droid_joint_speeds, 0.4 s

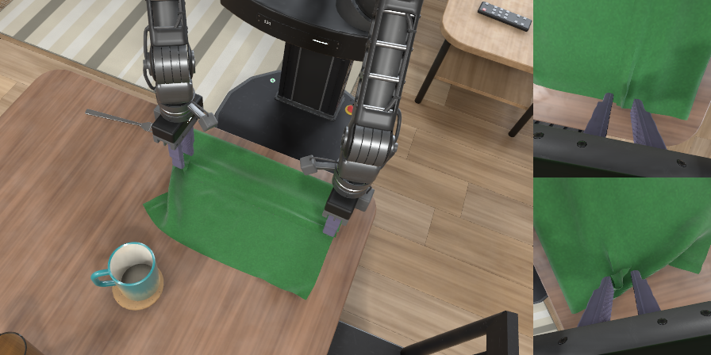R joints -6 46 5 91 -32 47 -56, 578 -91 43, 4 1 -100, 100 -4 4, 28. L joints -23 49 -40 90 13 45 -105, 589 252 43, 5 0 -100, -100 2 -5, 27. Torso joints 516. Camera 1056 246 904, -50 -15 -85, -39 92 7

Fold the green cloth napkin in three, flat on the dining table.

[-0.09, 0.01, -0.11, -0.12, 0.12, 0.04, 0.47, 0.80, -0.03, 0.05, -0.11, -0.15, 0.21, 0.10, 0.31, 0.80, -0.001]
